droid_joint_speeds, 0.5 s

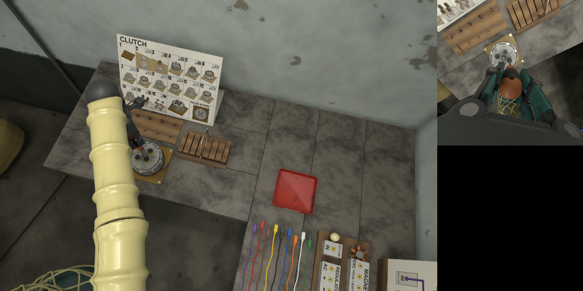R joints 137 32 51 90 -52 -83 -103, 774 -180 277, 0 -2 -100, -57 -82 1, 31. Torso joints 480. Base. Camera 543 -581 1071, 37 17 -91, 41 -91 0

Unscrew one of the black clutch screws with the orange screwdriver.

[0.20, -0.19, -0.40, -0.03, 0.34, 0.19, 1.90, 1.00, 0.001, 0.000, 0.000, 0.000]
